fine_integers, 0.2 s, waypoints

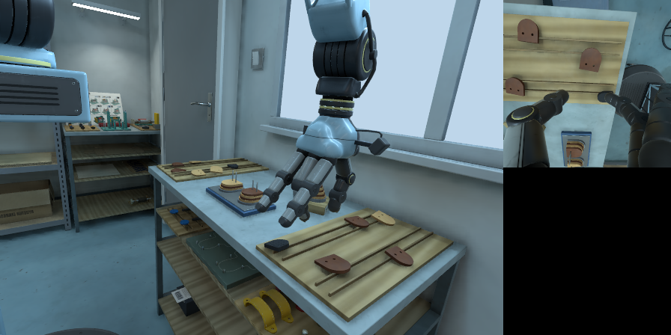R 535 -323 112, -1 1 -100, -100 -2 1, 65, tips 0 -45 176, 30 123 159, 0 43 178, -30 124 158. Base. Camera 134 -631 307, 57 78 -25, 81 -58 7
53483,-32289,11151,22363,-21998,-199,6524,0,-4549,17590,3034,12272,15883,0,4305,17801,-3034,12392,15776,0,0,0

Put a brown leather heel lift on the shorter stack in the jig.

53235,-36110,9968,22304,-22104,-70,6586,0,-4620,17593,3034,12479,15683,0,4389,17806,-3034,12542,15655,4,-1,0
